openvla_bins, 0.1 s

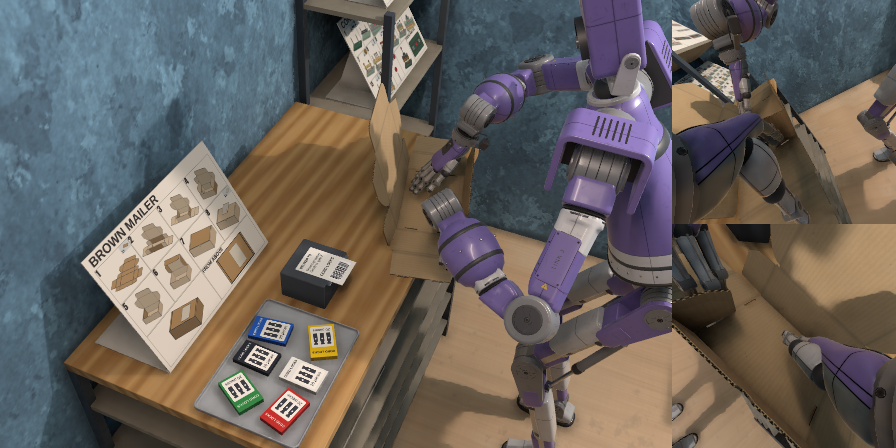R 306 -97 1894, 33 70 63, -95 23 23, 30, tips 55 104 74, 27 144 97, 4 153 102, -18 145 97. L 256 44 1726, 0 73 68, -20 67 -72, 96, tips 15 12 123, 21 -106 124, 4 -106 125, -13 -106 122. Base. Camera 2067, 0 -73 -68

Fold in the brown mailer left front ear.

128 128 128 128 128 128 40 128 128 128 128 128 128 128 128 128 128 128 128 128 128 128 128 128 128 255 128 128 128 128 128 128 128 128 128 128 128 128 128 128 128
